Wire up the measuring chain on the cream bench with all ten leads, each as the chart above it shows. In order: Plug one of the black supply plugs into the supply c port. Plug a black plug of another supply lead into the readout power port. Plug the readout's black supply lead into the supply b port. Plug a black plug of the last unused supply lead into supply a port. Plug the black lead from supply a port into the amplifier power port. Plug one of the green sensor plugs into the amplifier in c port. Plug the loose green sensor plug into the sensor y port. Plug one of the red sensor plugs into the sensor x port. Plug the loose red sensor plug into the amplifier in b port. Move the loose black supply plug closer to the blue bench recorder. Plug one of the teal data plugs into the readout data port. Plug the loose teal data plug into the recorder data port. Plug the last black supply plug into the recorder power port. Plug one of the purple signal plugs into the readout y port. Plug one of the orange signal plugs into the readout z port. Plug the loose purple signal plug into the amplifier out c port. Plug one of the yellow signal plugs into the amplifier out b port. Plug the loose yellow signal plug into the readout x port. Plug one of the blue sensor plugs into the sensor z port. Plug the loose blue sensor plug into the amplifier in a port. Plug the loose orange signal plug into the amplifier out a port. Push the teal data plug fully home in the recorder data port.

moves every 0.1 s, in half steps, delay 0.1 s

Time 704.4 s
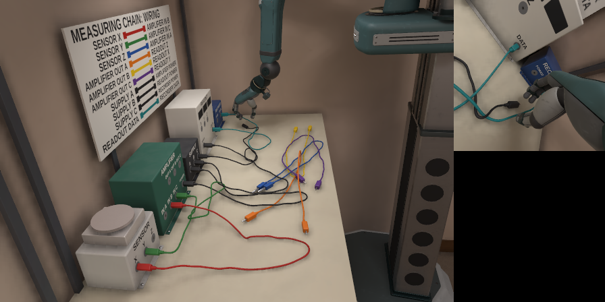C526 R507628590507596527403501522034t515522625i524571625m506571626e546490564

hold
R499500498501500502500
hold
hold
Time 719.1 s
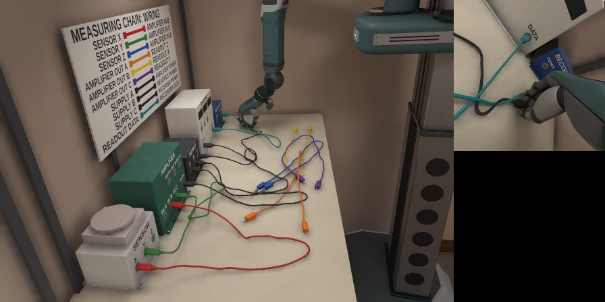C526 R511637589507596526403500526010t514534625i524559626m506558626e546498565

Rt503523491i498489496m499490495
Rt503524490i498488496m499489495
Rt503523491
hold
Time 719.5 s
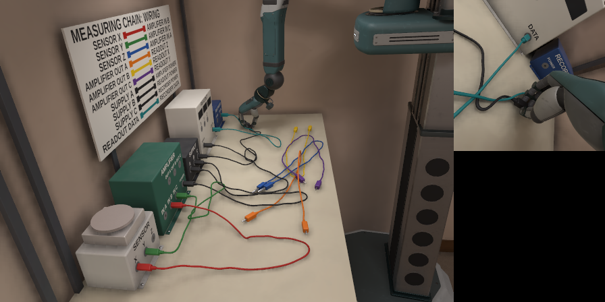C526 R511637589507596526403500526006t515537624i524558625m506557624e546498565

hold
R500500500500500500500
hold
hold
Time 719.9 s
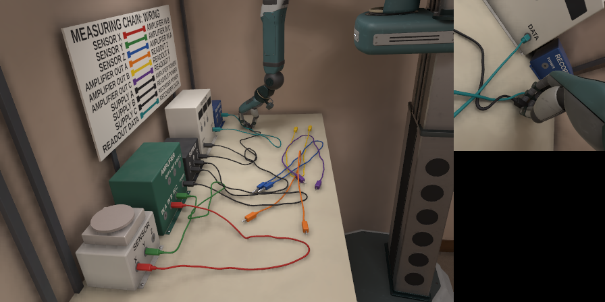C526 R511637589507596526403500526006t515537624i524559625m506557625e546498565

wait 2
Rt502517494i498492497m500494497
Rt501503498i499501499m501502499
Rt500491500i500508500m501510500
Rt500488501i500509500m500511501
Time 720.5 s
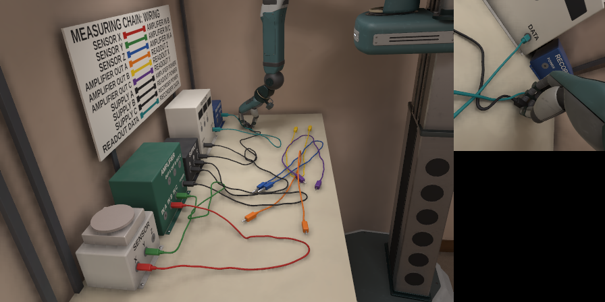C526 R511637589507596526403500526008t515536624i524561625m506559624e546498565

Rt500488501i500508500m500510501
Rt500494500i500506500m500504500
Rt500499500i500504500m500500501
Rm500499500
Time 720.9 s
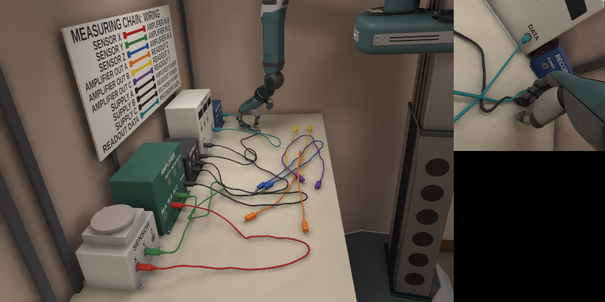C526 R511637589507596526403500526030t515525624i524569625m506570625e546498565

R500500494500504508500
R502500485502508518500i500501501m500499500
R502502480501506516500i500500501m500499500
R500502481500500508500
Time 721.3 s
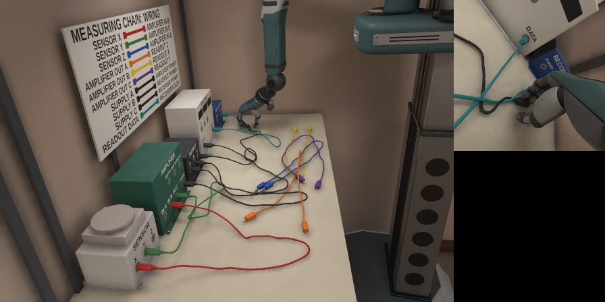C526 R511637587500596526405492529030t515525624i524571626m506569625e545500565

R500502485i500498500
R500502494500498500500
Ri500498499
Rt502499500
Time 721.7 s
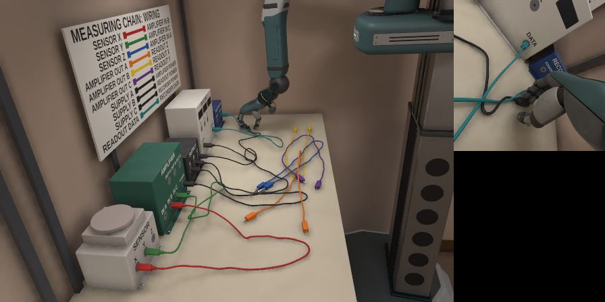C526 R511637585498596527405490528028t514526624i524570626m506569625e545500564

Ri500499500
Ri500499500
R495502497497502499500t501502500m500498499
R487502492491504499500t501508499i500497500m500496499
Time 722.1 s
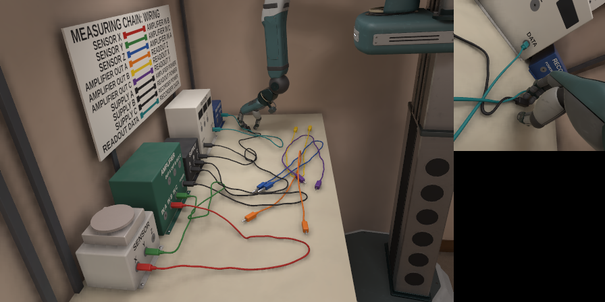C526 R511637585498596527405490528027t514526624i523568625m506569625e545500564

R486504490491504499500t502514497i500495499m500493498
Rt503520494i499491498m500490497
R499500498t502515495i499492497m500491497
Rt501507498i500495499m500495499
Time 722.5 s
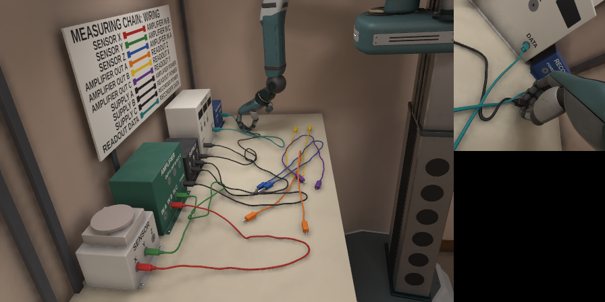C526 R509637584499598522405492531009t516539621i523563624m506562624e544500563

R500500500
Rm499495499
Rt501508498i499495499m499494499
Rm500494498
